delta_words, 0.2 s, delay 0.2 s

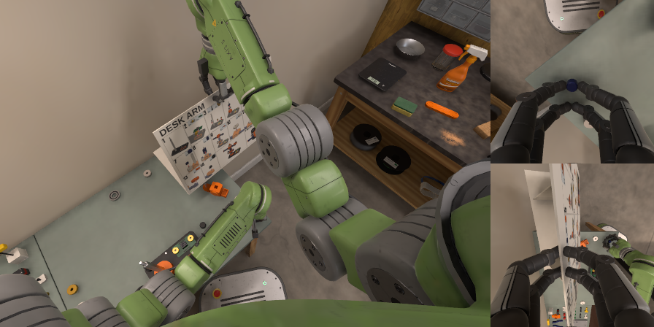R -64 477 479, -1 100 0, 68 0 -73, 0, tips 18 -19 143, 18 -7 139, -18 -6 140, -18 -18 143. L 19 845 259, -2 99 12, -100 -1 -8, 15, tips 18 15 146, 18 -16 147, -18 -8 144, -18 7 144. Base. Camera 862, 0 87 49, 100 0 0

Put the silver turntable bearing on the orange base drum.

R up 1 tipaway 0t500520491i499477482m499473477r499534480 L left 2 up 13 near 17 cw 1 open 28t500515500i500485500m500479502r500522502 B500500500
